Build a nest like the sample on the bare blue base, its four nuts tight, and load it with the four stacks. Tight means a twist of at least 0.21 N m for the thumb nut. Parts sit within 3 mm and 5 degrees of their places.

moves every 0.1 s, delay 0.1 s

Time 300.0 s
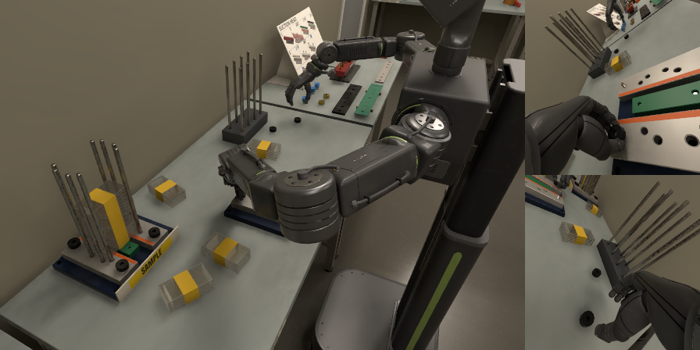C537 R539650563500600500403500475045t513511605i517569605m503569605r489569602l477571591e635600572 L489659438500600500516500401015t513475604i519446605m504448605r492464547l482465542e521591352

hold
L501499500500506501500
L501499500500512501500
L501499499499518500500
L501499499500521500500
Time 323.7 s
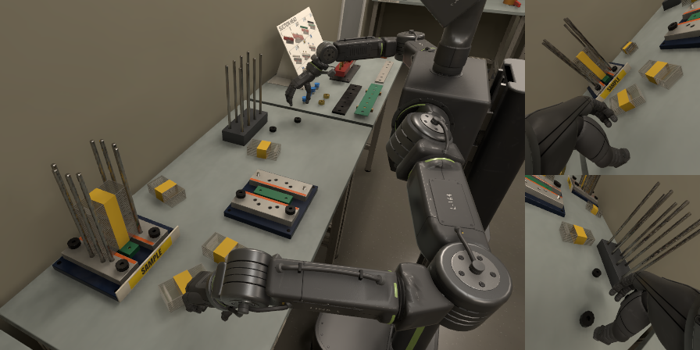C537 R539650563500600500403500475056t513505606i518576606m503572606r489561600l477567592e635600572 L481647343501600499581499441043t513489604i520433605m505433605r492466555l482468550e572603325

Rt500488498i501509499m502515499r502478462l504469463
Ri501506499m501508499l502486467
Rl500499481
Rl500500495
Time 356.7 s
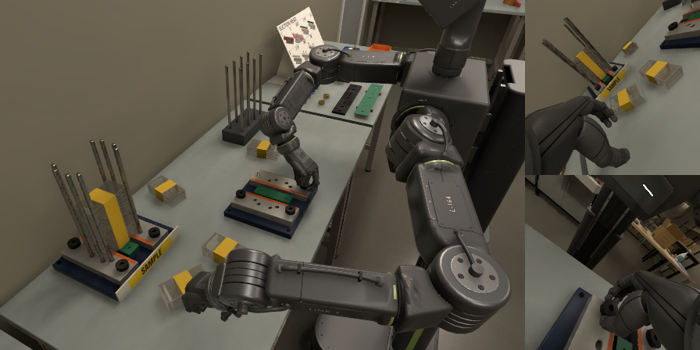C537 R534658448499600500579501439021t512523604i521556605m506557605r492535548l482534544e552597521 L481647343501600499581499441043t513489604i520433605m505433605r492466555l482468550e572604325

R501499501499549500500t503516495i498491498m499491497
R501499501499548501500t503517495i498490498r500501500
R501499501499548501500i498489497e510467517
R501499501499548501500e507452505
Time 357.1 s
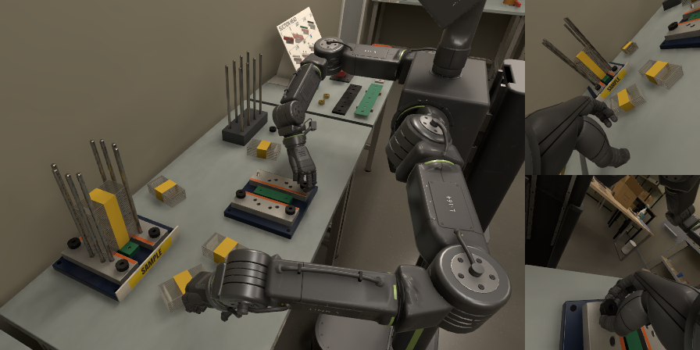C537 R534658448499600501533501406020t514523604i521556606m505556605r492536547l482535543e557594532 L481647343501600499581499441043t513489604i520433605m505433605r492466555l482468550e572604325

R501499501499547500500e504450495
R502499501499544500500e504470497
R503499501499543499500t500517495m500493497e504506508
R502499501499545500500e503532513
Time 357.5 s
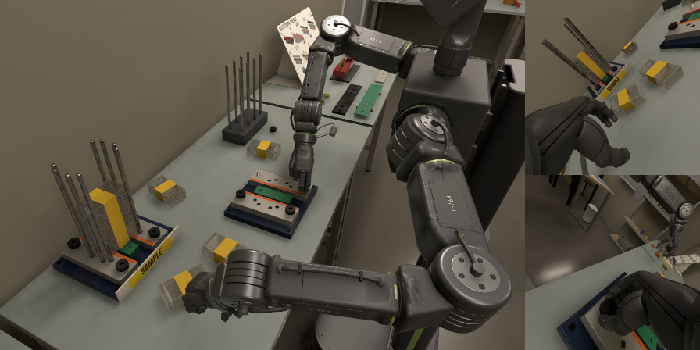C537 R534658448499600502478501403020t515523604i521556606m505555605r492536547l482535543e559579533 L481647343501600499581499441043t513489604i520433605m505433605r492466555l482468550e572604325

R501499501499548501500e500541509
R500499500499550502500e495538498
R500499500500550501500e491531488
R500499500500549501500e487518477
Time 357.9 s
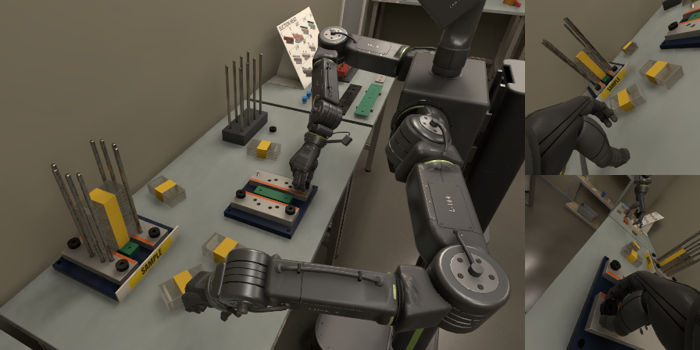C537 R534658448501600501430501428020t513524604i521556605m505556605r492536547l482535543e560590536 L481647343501600499581499441043t513489604i520433605m505433605r492466555l482468550e572604325

R500499500500549500500e482499465
R500499500501548501500e480480455
R501499500501548501500e481460443
R501499501501548501500e485446434 Le500501500
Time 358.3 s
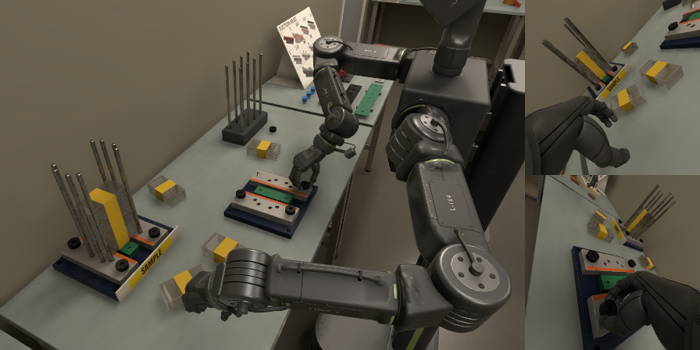C537 R534658448501600500402501478020t513523605i521555605m505555605r492536547l482535543e555592526 L481647343501600499581499441043t513489604i520433605m505433605r492466555l482468550e572603325

R500499501501543500500e492447436
R500499501501536500500e498459446
R501499502501524500500e501476464
R501499502
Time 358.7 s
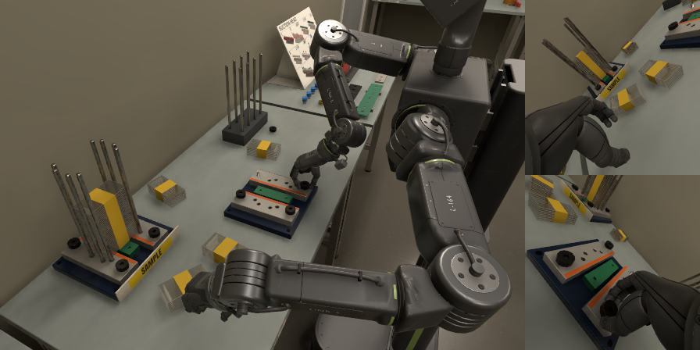C537 R534658448501600499404501529020t511522605i520555605m505555604r492536547l482535543e551576507 L481647343501600499581499441043t513489604i520433605m505433605r492466555l482468550e572604325

hold
R501499502501501500500
hold
Rt503517495i498493498m500494498
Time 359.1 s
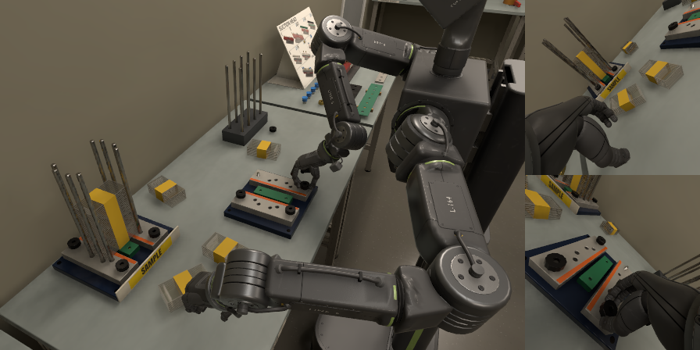C537 R534658448501600499408501539020t512522605i520555605m505555604r492536547l482535543e551573502 L481647343501600499581499441043t513489604i520433605m505433605r492466555l482468550e572604325

Rt501508498i499497499m500498499
Rt500499500i500501500m500501500
hold
Rt500499500i500501500m500502500
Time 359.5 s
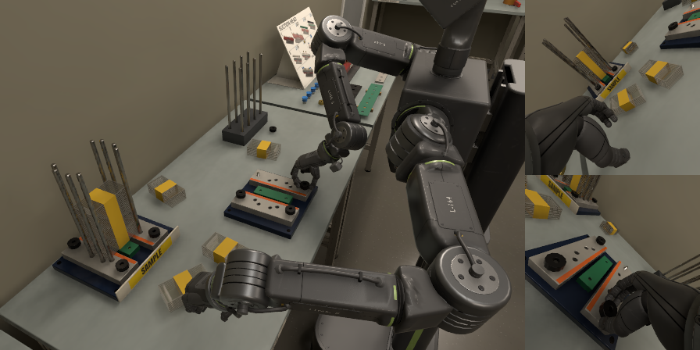C537 R534658448500600500408500539023t512520605i520556605m505556605r492536547l482535543e551573502 L481647343501600499581499441043t513489604i520433605m505433605r492466555l482468550e572604325

Rt500499500i500502500m500503500
Rt500497500i500504500m500504500
Rt500493499i500508500m500507500r500499504l500500502
R501500500r500499503l500499502
Rt500497500r500498506l500498505
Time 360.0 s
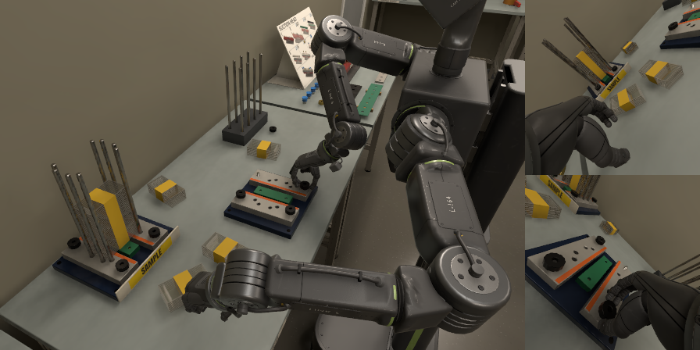C537 R534658448501600500408500539031t512517605i520561605m505561605r492536548l482535543e551573502 L481647343501600499581499441043t513489604i520433605m505433605r492466555l482468550e572604325

Rm501501501r500500503l500499503
Rr499500503
Rr500500503l501500503
R502499501500493500500r500500502l500500501e500503506
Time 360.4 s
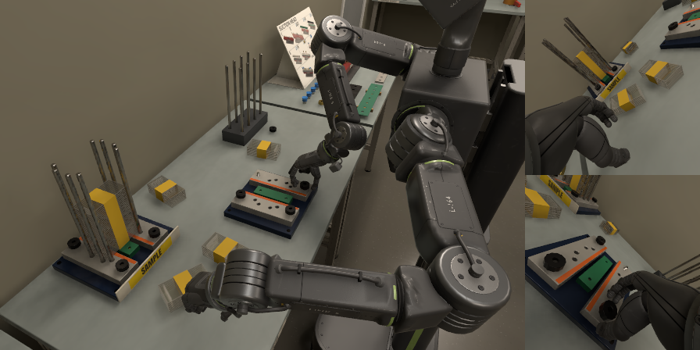C537 R534658448501600500408500539038t512514605i520565605m505564606r492535553l482533547e551573502 L481647343501600499581499441043t513489604i520433605m505433605r492466555l482468550e572604325

R502499501500483500500r500500501l500500501e500509518
R502499501500468500500t501500500r500499501l500500501e501522539
R501500501500455500500e505533555
R501500501500446500500e510524558 Le499498500
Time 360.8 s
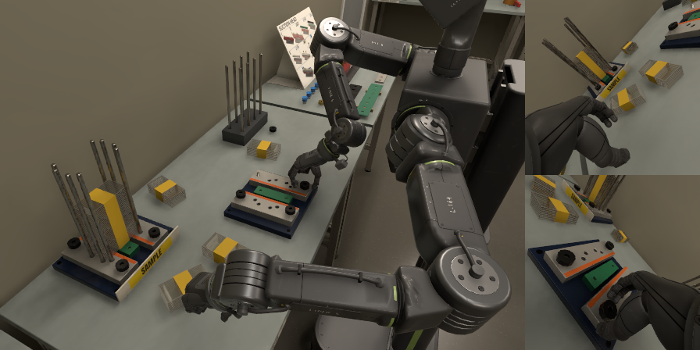C537 R534658448501600501401501516038t512514605i520565605m506564606r492534555l482533549e551576508 L481647343501600499581499441043t513489604i520433605m505433605r492466555l482468550e572604325

R501500501499442500500e515506550
R501499501499441501500e517489539
R502499501499441500500e517488532
R502499502500441500500e514491525
